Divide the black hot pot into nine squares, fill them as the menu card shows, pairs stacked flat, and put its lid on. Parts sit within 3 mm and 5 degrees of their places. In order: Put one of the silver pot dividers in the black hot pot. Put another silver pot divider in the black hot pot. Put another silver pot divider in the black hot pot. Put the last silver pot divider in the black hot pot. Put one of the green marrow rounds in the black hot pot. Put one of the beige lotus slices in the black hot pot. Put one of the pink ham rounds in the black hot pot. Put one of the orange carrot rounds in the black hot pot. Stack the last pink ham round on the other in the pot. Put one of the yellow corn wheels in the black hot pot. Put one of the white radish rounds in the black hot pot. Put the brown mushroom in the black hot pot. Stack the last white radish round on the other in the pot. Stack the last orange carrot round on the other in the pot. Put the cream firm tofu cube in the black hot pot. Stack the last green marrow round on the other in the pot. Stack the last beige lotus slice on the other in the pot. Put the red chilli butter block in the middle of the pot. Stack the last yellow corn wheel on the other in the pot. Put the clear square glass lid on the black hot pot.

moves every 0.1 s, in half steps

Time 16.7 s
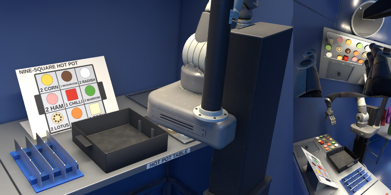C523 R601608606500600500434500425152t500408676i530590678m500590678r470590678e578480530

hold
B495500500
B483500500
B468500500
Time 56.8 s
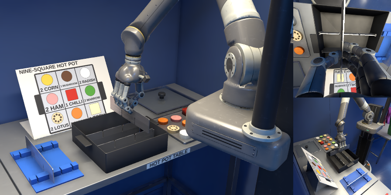C523 R486638561491599494420490441000t500489676i530509678m500509678r470510678e555497541

R502508503508500507500
R504510503508502507500
R503510501506502503500e500500500
R502512499e497506504
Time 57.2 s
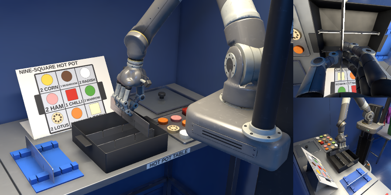C523 R487641562488599500420490441000t500489676i530509678m500509678r470510678e554496541

R504514495e495504503
R508510489e496500497
R509504488e499498498
R506504494496500497500e499508507
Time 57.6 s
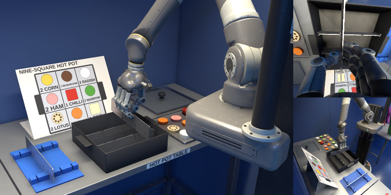C523 R488643560488599500420490441000t500489676i530509678m500509678r470510678e554497541

R503512498492500493500e497520520
R502516499490500494500e495524524
R502514499493500495500e494520517
R503508496
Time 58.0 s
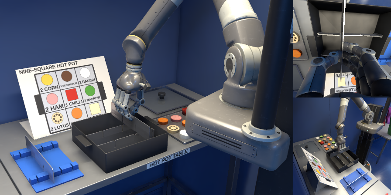C523 R487646561491599494419490442000t500489676i530509678m500509678r470510678e553501545

hold
R504500495
hold
hold
hold
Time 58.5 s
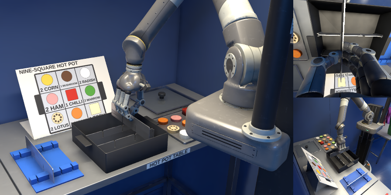C523 R487646561491599495419490442000t500489676i530509678m500509678r470510678e553501545

R504508495
R504518495
R504528495
R504534495
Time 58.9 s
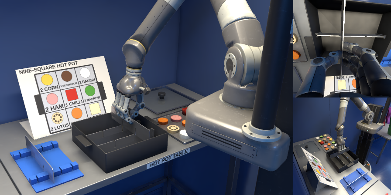C523 R487651562491599494419490442000t500489676i530509678m500509678r470510678e551503546

R504538495
R504540495
R504542495
R503542496
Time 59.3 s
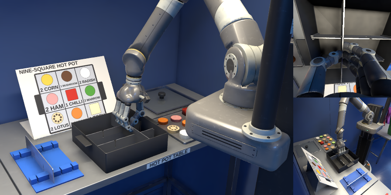C523 R487660562491599494420490442000t500489676i530509678m500509678r470510678e547508550

R503532498
R503520496
R505510497
hold
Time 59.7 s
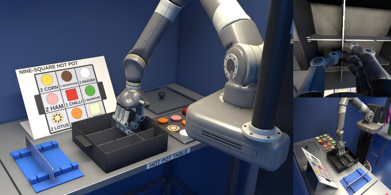C523 R487664562491599494420490442000t500489675i530509678m500509678r470510678e545512551

hold
Rt500510496i500495498m500493498r500494498
Rt500500499i500499500m500499500r500499500
R503502496t500498500i500501500m500501500r500501500
Rt500497500i500503500m500503500r500503500
R503502498t500497500i500504500m500504500r500504500
Rt500494500i500507500m500508500r500507500
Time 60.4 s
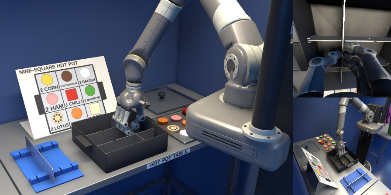C523 R488664561492599494419490442004t500486676i530512678m500513679r470513679e544512551

Rt500494500m500506500r500505500
hold
Ri500502500
hold
hold
Rm500500499
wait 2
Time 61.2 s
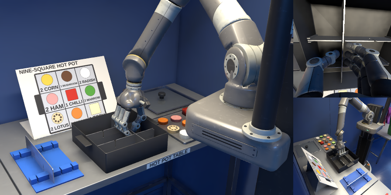C523 R488664561492599494419490442014t500480676i530517678m500518678r470518679e544512551

R502482499
R502460499
R498432497
R488414491
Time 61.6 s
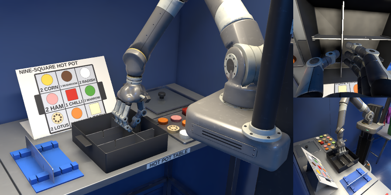C523 R487656561492599494419490442014t500480676i530517678m500518678r470518679e548506548

R464428472
R437454453
R419480442
R416494440
